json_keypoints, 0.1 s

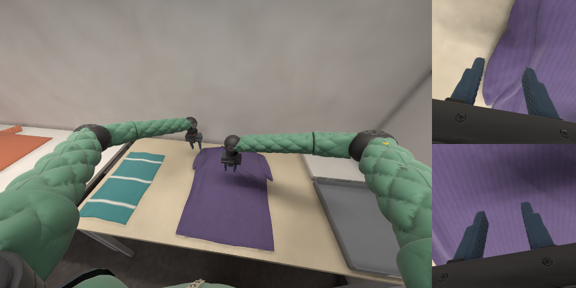R 714 2 133, 1 0 -100, 0 -100 0, 42. L 911 261 101, 0 -10 -99, -1 -99 10, 47. Base. Camera 152 14 822, 75 10 -66, 13 -99 0
{"right": {"points": [712.7, 2.4, 253.3, 713.8, 33.3, 133.3, 713.9, -28.5, 133.3]}, "left": {"points": [910.2, 272.9, 220.4, 910.3, 227.1, 104.4, 910.9, 294.2, 97.5]}, "base": [0.0, 0.0, 0.000]}

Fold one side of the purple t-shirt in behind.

{"right": {"points": [674.3, 24.9, 254.3, 674.8, 56.0, 134.4, 674.9, -5.8, 134.2]}, "left": {"points": [910.2, 272.7, 220.5, 910.3, 226.9, 104.6, 910.9, 294.0, 97.7]}, "base": [0.1, 0.0, 0.000]}
